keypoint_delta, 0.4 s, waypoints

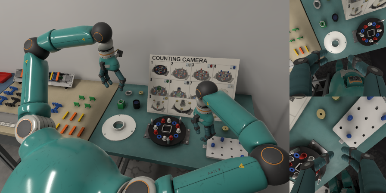R 172 707 557, 1 100 0, 53 0 -85, 18, tips 0 -18 145, 12 17 146, -12 17 147. L -178 528 702, 0 100 0, 82 0 -57, 52, tips 0 35 146, 12 -34 147, -12 -34 147. Base. Camera 789, -6 65 76, 100 9 0

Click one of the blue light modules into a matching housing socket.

R548539490503499505498499492t500500500m500500500 L500500500503500498496500503t500500500i500500500m500500500
